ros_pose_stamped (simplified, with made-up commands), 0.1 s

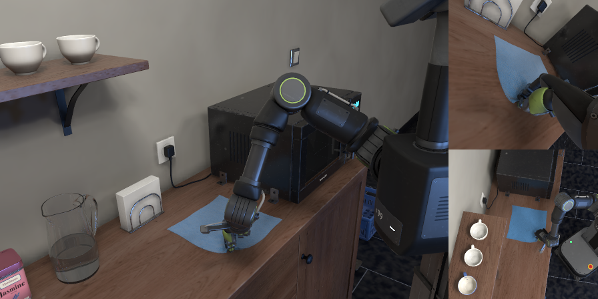R 428 -237 16, 0 0 -100, -1 -100 0, 0, tips 17 46 111, 25 60 112, 7 59 113, -12 47 56, -26 45 52. Camera 514 641 690, -8 -92 -39, -99 10 -3
pose: {position: {x: 0.4276, y: -0.2374, z: 0.0157}, orientation: {x: -1.000, y: 0.004, z: -0.001, w: 0.002}}
gripper: {position: 0.0000}
thumb: {thumb_x: 0.0170, thumb_y: 0.0461, thumb_z: 0.1114}
index: {index_x: 0.0248, index_y: 0.0604, index_z: 0.1122}
middle: {middle_x: 0.0067, middle_y: 0.0590, middle_z: 0.1132}
ring: {ring_x: -0.0117, ring_y: 0.0473, ring_z: 0.0562}
little: {little_x: -0.0256, little_y: 0.0448, little_z: 0.0520}

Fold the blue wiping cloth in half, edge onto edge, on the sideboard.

pose: {position: {x: 0.4331, y: -0.2435, z: 0.0338}, orientation: {x: -1.000, y: -0.018, z: -0.001, w: 0.008}}
thumb: {thumb_x: 0.0179, thumb_y: 0.0570, thumb_z: 0.1064}
index: {index_x: 0.0240, index_y: 0.0555, index_z: 0.1115}
middle: {middle_x: 0.0063, middle_y: 0.0531, middle_z: 0.1108}
ring: {ring_x: -0.0117, ring_y: 0.0482, ring_z: 0.0553}
little: {little_x: -0.0256, little_y: 0.0458, little_z: 0.0512}
